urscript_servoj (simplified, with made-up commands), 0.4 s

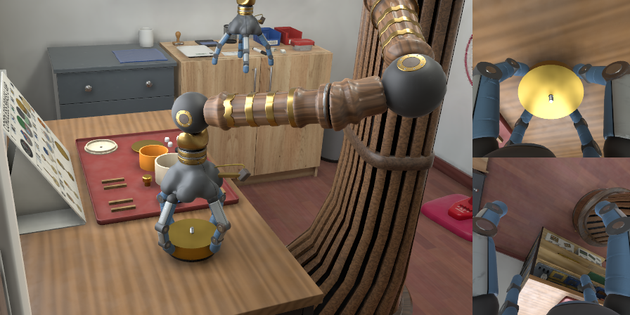R joints 105 105 -124 142 72 -58 -53, 297 -498 160, 0 0 -100, 0 100 0, 195, tips 0 -110 179, 109 0 179, 0 109 179, -109 0 179. L joints 89 71 -110 108 65 -78 -19, 505 521 38, 0 0 -100, -71 70 0, 113, tips 0 66 179, 67 0 178, 0 -67 178, -66 0 178. Torso joints 423. Base. Camera 520 1506 681, -10 -90 -42, -100 9 4
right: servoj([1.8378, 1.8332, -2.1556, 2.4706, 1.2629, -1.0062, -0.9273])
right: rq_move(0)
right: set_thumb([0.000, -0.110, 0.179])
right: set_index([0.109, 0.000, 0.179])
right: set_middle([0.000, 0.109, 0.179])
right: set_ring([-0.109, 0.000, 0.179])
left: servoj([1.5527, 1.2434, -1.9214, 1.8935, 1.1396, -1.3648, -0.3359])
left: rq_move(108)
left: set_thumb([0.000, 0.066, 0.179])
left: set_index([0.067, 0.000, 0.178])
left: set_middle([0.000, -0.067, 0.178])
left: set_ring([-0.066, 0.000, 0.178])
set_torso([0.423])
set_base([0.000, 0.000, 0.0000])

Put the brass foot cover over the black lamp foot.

left: servoj([1.5519, 1.2357, -1.9287, 1.8853, 1.1305, -1.3582, -0.3384])
left: rq_move(127)
left: set_thumb([0.000, 0.054, 0.177])
left: set_index([0.049, 0.000, 0.176])
left: set_middle([0.000, -0.049, 0.176])
left: set_ring([-0.049, 0.000, 0.176])
